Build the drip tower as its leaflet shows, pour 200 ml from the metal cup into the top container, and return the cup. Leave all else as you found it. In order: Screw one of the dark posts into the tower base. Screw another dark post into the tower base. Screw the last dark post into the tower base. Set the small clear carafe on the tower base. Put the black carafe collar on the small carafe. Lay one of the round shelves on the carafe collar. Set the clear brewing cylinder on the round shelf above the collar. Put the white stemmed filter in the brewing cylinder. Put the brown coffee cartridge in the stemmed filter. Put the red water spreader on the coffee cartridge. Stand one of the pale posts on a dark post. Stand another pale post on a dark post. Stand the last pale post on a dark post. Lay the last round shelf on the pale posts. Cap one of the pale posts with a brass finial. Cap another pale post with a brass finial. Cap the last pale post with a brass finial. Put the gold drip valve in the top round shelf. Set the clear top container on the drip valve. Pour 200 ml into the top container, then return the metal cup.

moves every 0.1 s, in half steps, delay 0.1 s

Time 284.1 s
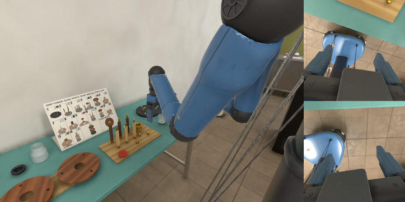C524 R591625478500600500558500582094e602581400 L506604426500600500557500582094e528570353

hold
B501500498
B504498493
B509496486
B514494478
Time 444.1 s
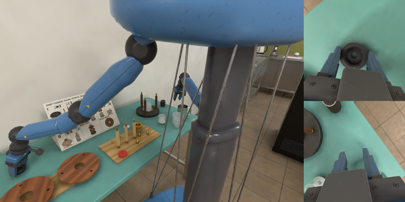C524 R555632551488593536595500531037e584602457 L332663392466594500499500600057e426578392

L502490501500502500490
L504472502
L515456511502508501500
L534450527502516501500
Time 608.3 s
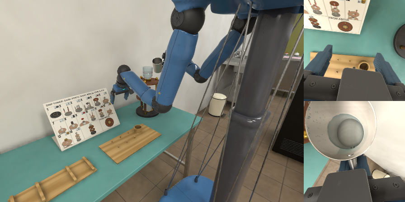C524 R530571581473582551495446584015e587569500 L446607486475593528574500567094e513578415

R567568465487498501500
R557572456486498503500
R549574449486498503500
R543576442484498502500
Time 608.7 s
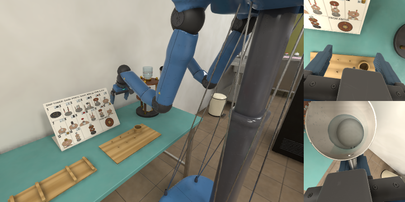C524 R543587572471586541494455589015e598576489 L446607486475593528574500567094e513578415

R538578440484500502500
R536576439484498502500
R540576441484498502500
R541576443484498502500
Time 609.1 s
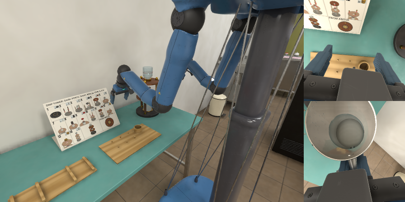C524 R552605559470591530493467594015e607580477 L446607486475593528574500567094e513578415

R543576444484498502500
R544574445483498504500
R548574446483498504500
R550576447484498502500
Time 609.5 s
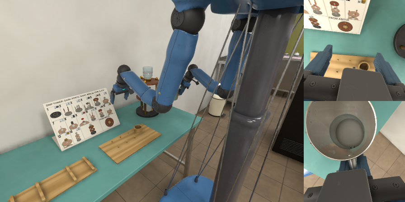C524 R562622547468593518492479597015e614581465 L446607486475593528574500567094e513578415

R547576450484498502500
R546574452484498502500
R541568459484498502500
R536564465487498501500
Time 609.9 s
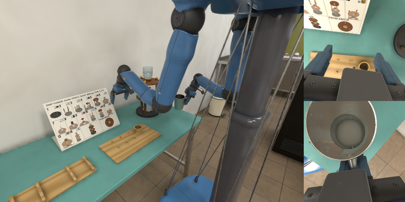C524 R572639537467594505490491599015e617581458 L446607486475593528574500567094e513578415

R528554475488498502500
R519544480490500502500
R512534488491500501500
R506526492
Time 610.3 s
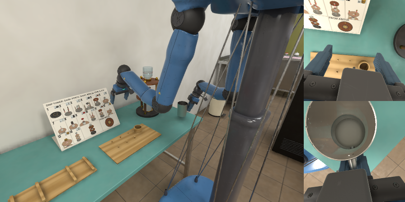C524 R577650532466594498490499599015e617581457 L446607486475593528574500567094e513578415

R502516496497500501500
R501512498
R500510500
R500510500
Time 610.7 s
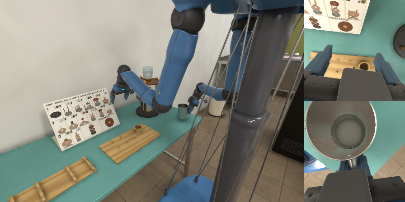C524 R577654532466594497490500599015e616581458 L446607486475593528574500567094e513578415

R499508502
R500506500500500500529
hold
R501502498
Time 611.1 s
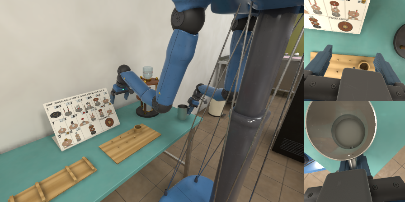C524 R577655532466594497490499599015e616581459 L446607486475593528574500567094e513578415

hold
hold
hold
hold
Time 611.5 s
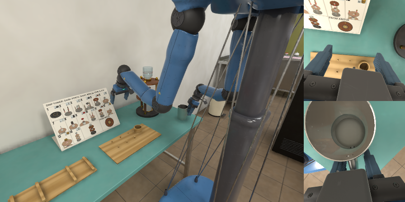C524 R577656532466594497490500599044e616581459 L446607486475593528574500567094e513578415

hold
R500496500
R504480500
R509460499
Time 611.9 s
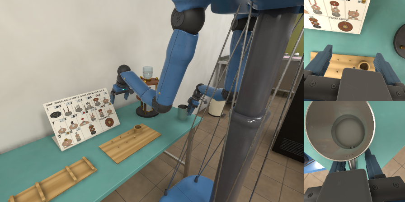C524 R577654532466594497490500599044e616581458 L446607486475593528574500567094e513578415

R511436500
R513420501
R514420502
R513426501
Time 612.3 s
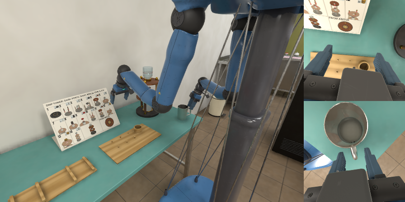C524 R580638532466594497490499599044e617581456 L446607486475593528574500567094e513578415

R510442502
R506458500
R504478502
R502494501
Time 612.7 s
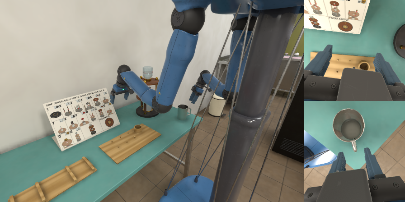C524 R582628533466594497490500599044e616581456 L446607486475593528574500567094e513578415

hold
hold
hold
hold
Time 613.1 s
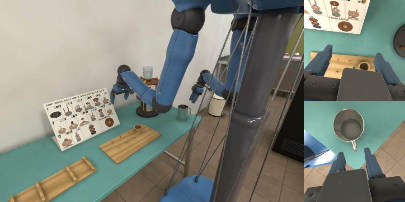C524 R582628533466594497490500599044e616581456 L446607486475593528574500567094e513578415

hold
hold
hold
hold
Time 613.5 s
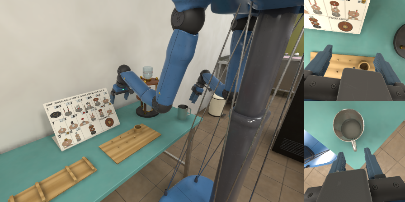C524 R582628533466594497490500599044e616581456 L446607486475593528574500567094e513578415

hold
hold
hold
hold
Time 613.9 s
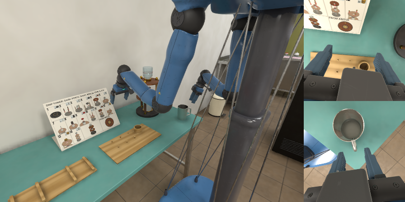C524 R582628533466594497490500599044e616581456 L446607486475593528574500567094e513578415

hold
hold
hold
hold
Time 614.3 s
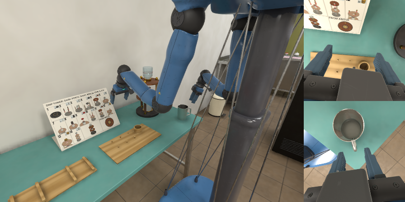C524 R582628533466594497490500599044e616581456 L446607486475593528574500567094e513578415

done
